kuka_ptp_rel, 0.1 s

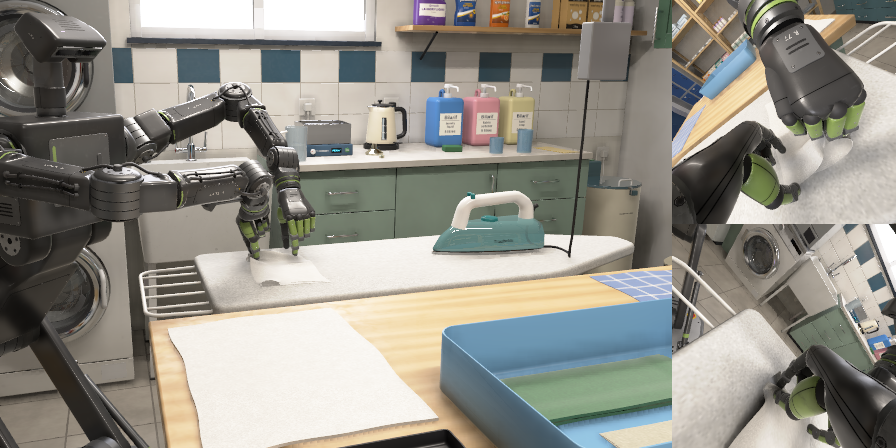R joints 83 -9 -87 62 114 -67 -80, 407 214 20, 15 17 -97, -75 66 0, 0, tips 17 40 123, 18 54 124, 7 45 63, -10 43 56, -22 42 51. L joints -45 115 26 112 109 -26 -13, 457 290 23, 1 -2 -100, -76 65 -2, 31, tips 15 -15 124, 15 -78 125, 6 -43 74, -10 -40 66, -21 -39 60. Torso joints 378. Camera 1248 -1046 462, -44 87 -24, 89 45 1

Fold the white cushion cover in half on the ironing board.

R: PTP_REL {A1 0.28, A2 0.70, A3 0.43, A4 1.35, A5 -0.38, A6 0.64, A7 0.35}
R: SET_index({index_x -0.1, index_y -1.2, index_z 0.3})
L: GRIP(30.7)
